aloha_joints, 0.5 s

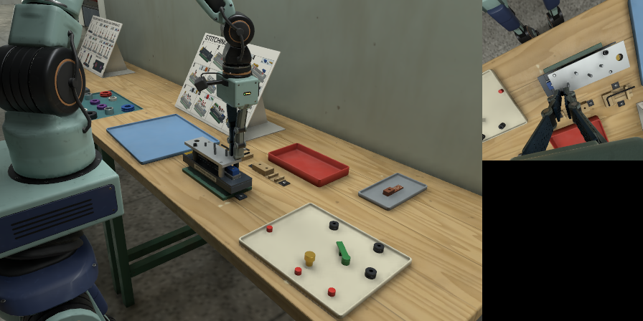R joints -41 33 -45 121 37 41 160, 438 24 105, 0 0 -100, 16 99 0, 9. Torso joints 430. Base. Camera -107 -693 522, 55 71 -45, 79 -61 1
[-0.714, 0.579, -0.787, 2.106, 0.638, 0.709, 2.800, 0.06, 0.430, 0.000, 0.000, 0.000]

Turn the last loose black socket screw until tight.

[-0.686, 0.567, -0.754, 2.107, 0.611, 0.697, 2.692, 0.17, 0.430, 0.000, 0.000, 0.000]
